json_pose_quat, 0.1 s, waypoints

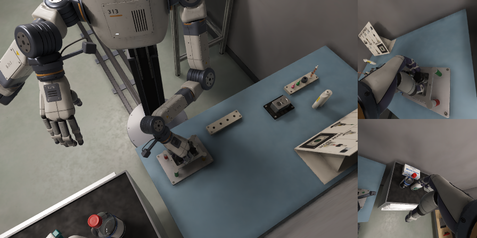R 544 -154 551, 0 0 -100, 100 0 0, 96, tips 15 -12 123, 21 106 124, 4 106 125, -13 107 122, -28 104 102. L 527 103 106, 1 0 -100, -53 -85 0, 38, tips 15 -21 124, 23 -74 125, 6 -74 125, -10 -40 66, -22 -39 59. Base. Camera 907 81 1156, -47 4 -88, 15 99 -4
{"right": {"position": [0.544, -0.154, 0.551], "rotation": [0.000, 0.707, 0.707, 0.000], "gripper": 0.096, "thumb": [0.015, -0.012, 0.123], "index": [0.021, 0.106, 0.124], "middle": [0.004, 0.106, 0.125], "ring": [-0.013, 0.107, 0.122], "little": [-0.028, 0.104, 0.102]}, "left": {"position": [0.527, 0.103, 0.106], "rotation": [0.002, -0.961, 0.278, -0.003], "gripper": 0.038, "thumb": [0.015, -0.021, 0.124], "index": [0.023, -0.074, 0.125], "middle": [0.006, -0.074, 0.125], "ring": [-0.010, -0.040, 0.066], "little": [-0.022, -0.039, 0.059]}, "base": [0.000, 0.000, 0.000]}

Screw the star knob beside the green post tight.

{"left": {"position": [0.527, 0.103, 0.105], "rotation": [0.002, -0.960, 0.278, -0.002], "gripper": 0.033, "thumb": [0.015, -0.024, 0.124], "index": [0.023, -0.073, 0.125], "little": [-0.021, -0.039, 0.059]}}
